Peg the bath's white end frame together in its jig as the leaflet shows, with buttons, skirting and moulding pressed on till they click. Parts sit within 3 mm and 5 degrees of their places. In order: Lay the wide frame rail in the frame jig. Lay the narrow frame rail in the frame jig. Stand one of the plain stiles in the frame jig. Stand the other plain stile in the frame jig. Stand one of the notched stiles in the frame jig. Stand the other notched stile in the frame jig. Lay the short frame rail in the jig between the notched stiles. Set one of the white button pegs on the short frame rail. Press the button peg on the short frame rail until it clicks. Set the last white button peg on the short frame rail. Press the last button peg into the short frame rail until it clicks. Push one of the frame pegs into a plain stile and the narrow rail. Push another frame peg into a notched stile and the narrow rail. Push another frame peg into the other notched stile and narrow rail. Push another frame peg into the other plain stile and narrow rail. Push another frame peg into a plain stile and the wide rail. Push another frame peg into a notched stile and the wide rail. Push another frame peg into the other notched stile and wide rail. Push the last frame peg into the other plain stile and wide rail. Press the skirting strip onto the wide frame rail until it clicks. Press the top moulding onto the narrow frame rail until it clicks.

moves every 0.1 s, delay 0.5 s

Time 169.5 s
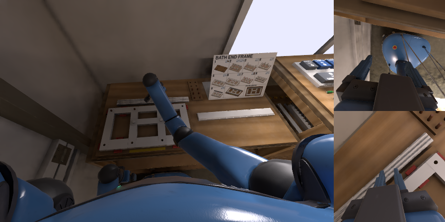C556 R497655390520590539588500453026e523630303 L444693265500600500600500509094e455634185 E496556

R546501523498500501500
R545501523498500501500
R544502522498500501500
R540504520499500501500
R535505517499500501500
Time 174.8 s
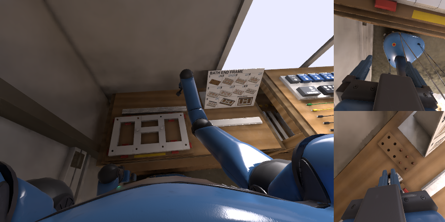C556 R534671404516594530588500453010e542631310 L444693265500600500600500509094e455634185 E496556

R460510470
R460510470
R464511472
R469511476
R476512481
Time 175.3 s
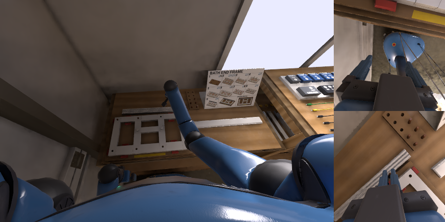C556 R511676387516594530589500453010e534638298 L444693265500600500600500509094e455634185 E496556

R483512487
R492508493
hold
hold
hold
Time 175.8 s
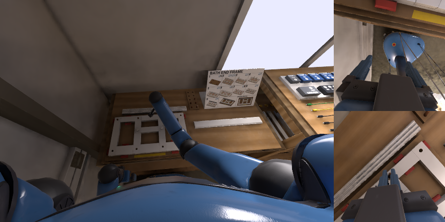C556 R493682372516594530588500453010e528640290 L444693265500600500600500509094e455634186 E496556

R499505499
R499509498
R499509499
R500506499
R500505499
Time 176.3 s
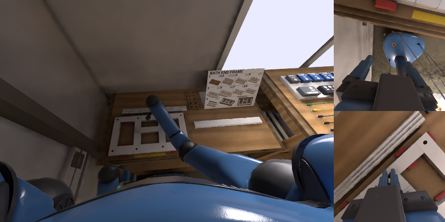C556 R491684371516594530588500453010e527641289 L444693265500600500600500509094e455634185 E496556

R500504499
hold
hold
hold
R500502500
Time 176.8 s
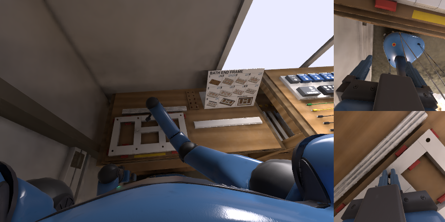C556 R490688370516594530588500453010e528641288 L444693265500600500600500509094e455634185 E496556

R500503500
R500504500
R499504500
R499505499
R499505499
R500506500
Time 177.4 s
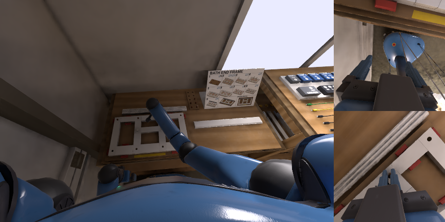C556 R490690370516594530589500453010e528641288 L444693265500600500600500509094e455634185 E496556

R500504501500500500516
hold
hold
hold
hold
